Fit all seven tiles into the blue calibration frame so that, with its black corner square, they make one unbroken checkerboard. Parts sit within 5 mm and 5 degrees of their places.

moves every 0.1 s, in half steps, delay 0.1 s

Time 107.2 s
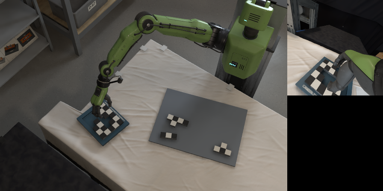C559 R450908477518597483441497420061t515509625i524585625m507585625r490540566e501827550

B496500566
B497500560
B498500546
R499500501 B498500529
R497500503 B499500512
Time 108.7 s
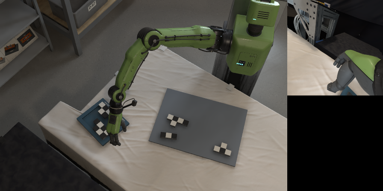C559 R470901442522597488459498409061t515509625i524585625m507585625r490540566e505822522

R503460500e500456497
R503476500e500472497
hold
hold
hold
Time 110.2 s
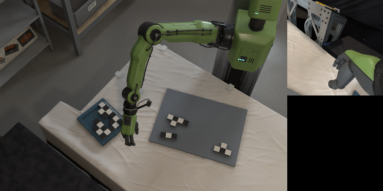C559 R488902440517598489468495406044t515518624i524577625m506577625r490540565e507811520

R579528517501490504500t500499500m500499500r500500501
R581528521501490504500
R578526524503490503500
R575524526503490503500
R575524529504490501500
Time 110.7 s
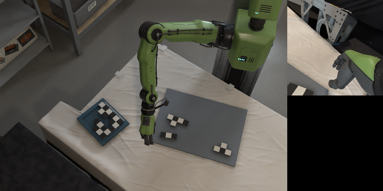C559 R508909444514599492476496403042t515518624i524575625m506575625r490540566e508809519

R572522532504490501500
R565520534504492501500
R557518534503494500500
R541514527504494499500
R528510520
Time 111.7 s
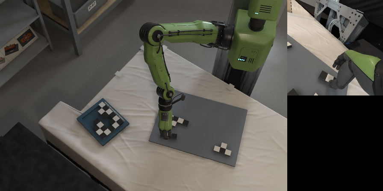C559 R527915455513599498484500401042t515518624i524575625m506575625r490540566e508809518

R500510500e501508496
R500526500e501526496
R500542500e503538494
R501548499e503544494
R501544499e500544500
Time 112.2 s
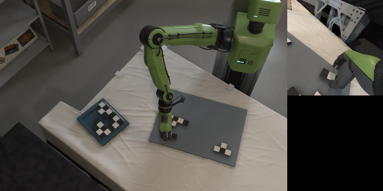C559 R527922455513599498484500401042t515518624i524575625m506575625r490540566e509814517

R501528499e500532503
hold
R500500500
hold
hold
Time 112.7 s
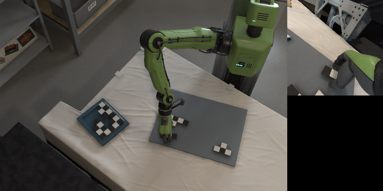C559 R528927455513599498484500401042t515518624i524575625m506575625r490540566e509820517

Rt500502500i500497500m500498500
Rt500505500i500495500m500496500
Ri500495500m500496500
Rt500504500i500495500m500496500
Rt500504500i500495500m500496500
Rt500504500i500495500m500496500
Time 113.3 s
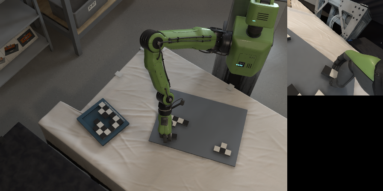C559 R527927455513599498484500401031t515523624i524568625m506570625r490540566e509820517

Rt500504500i500495500m500496500
Rt500504500i500497500m500496500
Rt500499500i500500499m500496500
Rt500502499i500497499m501500500
Rt501508498i499495499m500498499r500500498
Rt501514497i499493499m500496498r500500497
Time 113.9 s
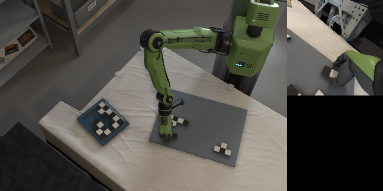C559 R527927455513599498484500401026t515525625i524565625m506565625r490540566e509820517

Rt501516496i499492498m499494498r500500497
Rr500500497
Ri499491498r500500497
Rr500500497
Rr500500497
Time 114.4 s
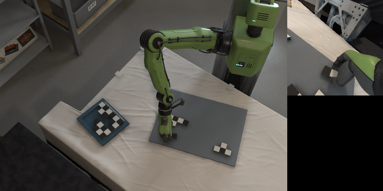C559 R528927455513599498484500401023t515527624i524564626m506565625r490540562e509820517

hold
Rr500501497
hold
R500496500499496501500
R500492500497492500500t502514496r500501499
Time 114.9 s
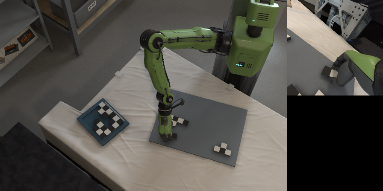C559 R527927455513599498484500401023t515527624i524564626m506565625r490541557e509820517

R499488501496488499500
R499484501493484499500
R500482503493478499500r500501499
R501480501493476499500
R500482500494474497500
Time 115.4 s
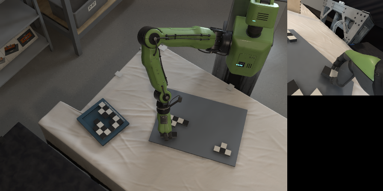C559 R527923455514599495497496400023t515527624i524564626m506565625r490542556e505822525

R500482500494474497500
R500480500494472497500
R500478500494472497500
R500478500496474499500
R500478500497478497500
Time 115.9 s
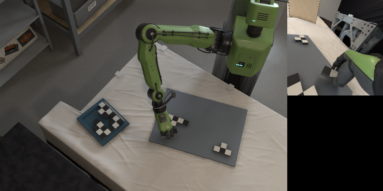C559 R527918454518598494521490403023t515527624i524564626m506565625r490543556e503824532

R500482500497482497500
R500486500499488499500
R500492500499494499500
R500496500
hold
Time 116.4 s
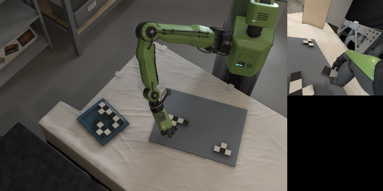C559 R527914454520598494534488407023t515527624i524564626m506565625r490543556e503823533

hold
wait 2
R500494500
R500482500e501480499
R500466500e501466499
R501454501e501456499
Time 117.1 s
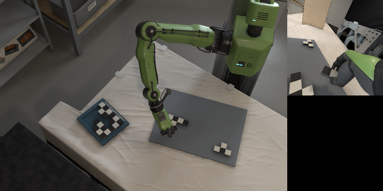C559 R527913454520598494534487407023t515527624i524564626m506565625r490543556e503822533

R501444501e501450499
R501442501e501450499
R499446501e501450499
R500450503e501452499
R499452504t503514497i498491497m500494497e501454499
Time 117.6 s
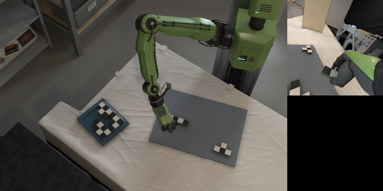C559 R528899454521598494534487407023t515527624i524564626m506565625r490543556e503809533

R501452504e500454500
R500452503e500454500
R500452503e501454499
R500460503e499456499
R500472503e499466499
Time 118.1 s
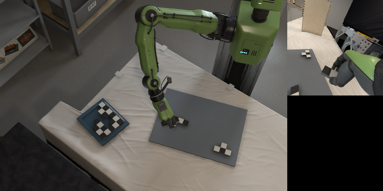C559 R528887454521598494534487407023t516526624i524564626m506564624r490543556e503797533

hold
hold
hold
hold
hold
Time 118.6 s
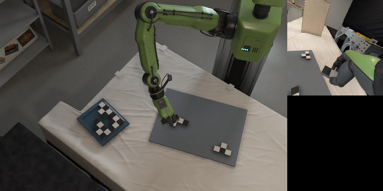C559 R527884454520598494534488407023t516526624i524564626m506564624r490543556e503793533

R490500496499504501500
R474502492496508504500
R457504486492514506500
R443506483490520507500
R432508483489526509500
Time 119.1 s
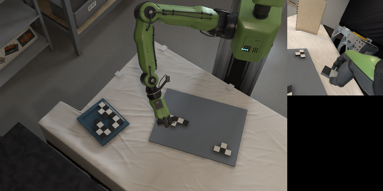C559 R521884452517598489527485405023t516526624i524564626m506564624r490543556e502794535

R424510486489530509500
R419510491489530509500t501515496m500496499
R415508495489532509500
R415510500490532507500
R419514508490532507500
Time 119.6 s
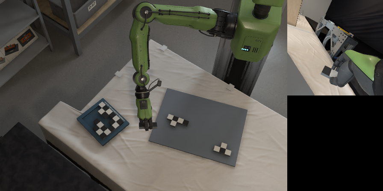C559 R500887450505597476503476403023t515527624i524564626m506565625r490543556e500802541

R421518512492532506500
R419516516492532506500
R419514519492532506500
R421514523493532504500
R422514527493532504500
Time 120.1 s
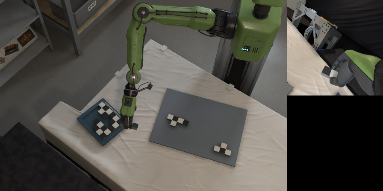C559 R478891454493595469477468408023t515527624i524564626m506565625r490543556e498812550

R425514530492532503500
R429512532492534503500
R431510533493534504500
R432508534492532506500
R434508536490532504500
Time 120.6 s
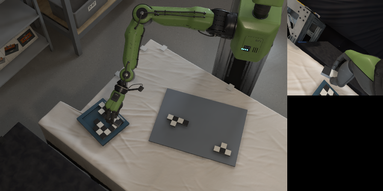C559 R459894462481592466452461421023t515527624i524564626m506565625r490543556e498822557

R435510537492532503500
R437510539492532503500
R438508537493534504500
R441508537493534504500
R442508539493532504500
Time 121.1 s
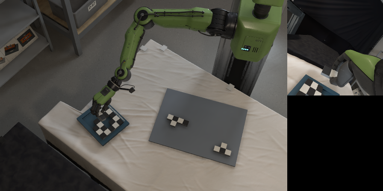C559 R442897473468589467433454442023t515527624i524564626m506565625r490543556e500833563

R445508538494532503500
R449506537494534503500
R452506534493534501500
R455506531493534501500
R458504531494532500500
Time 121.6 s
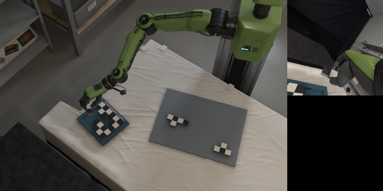C559 R429899483458586472420450467023t515527624i524564626m506565625r490543556e503845564

R462504530494532500500
R465504530494534497500
R469506528494534497500
R472506528494532494500
R476506527494532494500
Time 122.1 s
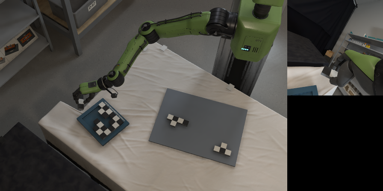C559 R420901491453586481413451494023t515527624i524564626m506565625r490543556e506855559

R480506528496532493500
R485506527496532493500
R487506524494532492500
R493508521494532489500
R497508517494532489500
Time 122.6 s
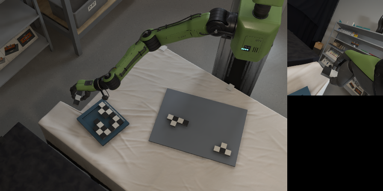C559 R416904498456589490412459522023t515527624i524564626m506565625r490543556e507860552

R504510516494530489500
R507512513494530486500
R511516511494530486500
R516514507493528487500
R518516501491528486500
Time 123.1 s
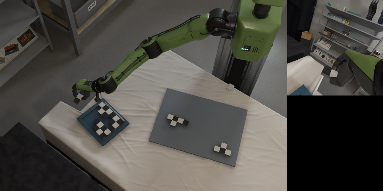C559 R418908502465594496417472548023t515527624i524564626m506565625r490543556e508863542

R523516494490528485500
R531518483490526482500
R539518474490524482500
R544516464490522482500t503515496m499495498
R544512462490518482500
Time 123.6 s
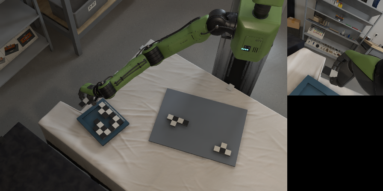C559 R426912497479597494428489568023t515527624i524564626m506565625r490543556e510863531

R535508464493514484500
R527504473494508489500
R514502486
R506500494
R503500500500500500500
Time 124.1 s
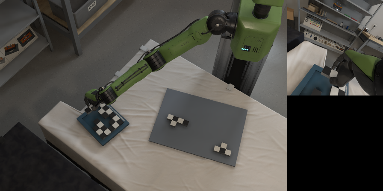C559 R433914490487599490434499575023t515527624i524564626m506565625r490543556e512863523

hold
R500500500
R499502501
R499504501500500497500
R499504501500498497500
R499504501
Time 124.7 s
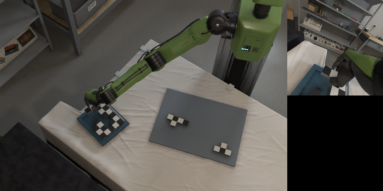C559 R433915490488599490434499575023t515527624i524564626m506565625r490543556e512863523

hold
hold
hold
R500504500e499506499
R500516500e499518499
R500532500e499532499
